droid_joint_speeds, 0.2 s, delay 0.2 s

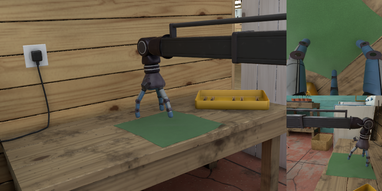R joints -50 268 268 0 -94 -2, 672 731 463, -4 -5 -100, 62 79 -6, 129, tips 0 -77 149, 62 36 148, -61 35 149. Torso joints 228. Camera -368 528 762, 95 23 -22, 22 -97 -6

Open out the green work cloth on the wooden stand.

[0.07, -0.031, -0.031, 0.02, 0.04, -1.21, 0.24, 0.000, 0.005, 0.000, -0.026, -0.015, 0.002, 0.026, -0.015, 0.002, 0.000]
